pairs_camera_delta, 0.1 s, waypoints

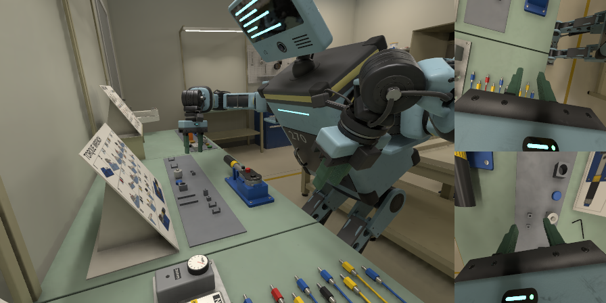R -138 -6 955, 0 99 15, -77 10 -63, 52. L 197 57 454, -11 73 67, 94 -15 31, 30. Base. Camera 368, -6 -96 -28

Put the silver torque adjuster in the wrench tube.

R: position x=-24 y=+15 z=-11 rotation rx=+12.4 ry=-5.8 rz=+6.9 | L: position x=+0 y=+0 z=+0 rotation rx=+0.3 ry=-0.1 rz=-0.1 | base forward=+0 left=+0 turn_left=+0.0
